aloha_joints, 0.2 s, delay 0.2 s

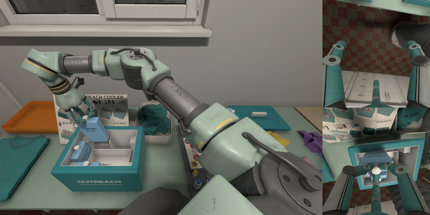R joints 98 6 -97 60 -125 116 -1, 603 -52 320, 2 -15 -99, -96 -28 2, 15, tips 0 -15 146, 13 6 145, -15 8 145. L joints -13 133 16 85 -85 112 -119, 412 466 541, 0 0 -100, 0 -100 0, 142, tips 0 82 147, 71 -41 147, -71 -41 147. Torso joints 485. Base. Head -38 41. Camera 94 -49 729, 59 -47 -66, -62 -79 0
[-0.236, 2.319, 0.288, 1.489, -1.485, 1.953, -2.075, 1.00, 0.000, 0.082, 0.147, 0.071, -0.041, 0.147, -0.071, -0.041, 0.147, 1.711, 0.107, -1.693, 1.053, -2.179, 2.024, -0.024, 0.11, 0.000, -0.015, 0.146, 0.013, 0.006, 0.145, -0.015, 0.008, 0.145, 0.485, 0.000, 0.000, 0.000, -0.665, 0.720]

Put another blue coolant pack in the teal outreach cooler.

[-0.235, 2.318, 0.287, 1.489, -1.486, 1.953, -2.076, 1.00, 0.000, 0.082, 0.147, 0.071, -0.041, 0.147, -0.071, -0.041, 0.147, 1.693, 0.144, -1.673, 1.118, -2.190, 1.994, 0.025, 0.00, 0.002, 0.007, 0.133, -0.015, -0.009, 0.124, 0.012, -0.010, 0.123, 0.485, 0.000, 0.000, 0.000, -0.662, 0.720]
